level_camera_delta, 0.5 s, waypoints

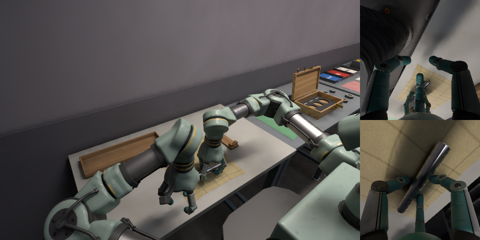R 125 601 539, 0 100 0, 53 0 -85, 50, tips 0 -33 147, 29 16 147, -29 16 147. L 16 527 361, 1 100 0, -100 1 -4, 44, tips 0 30 147, 26 -15 146, -26 -15 146. Base. Camera 618, 1 55 83, 100 -2 0

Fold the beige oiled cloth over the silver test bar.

R501484498500500500501t500500500i500500500m500500500 L503504504500499500497t500499501i500500501m500500501 B500500500
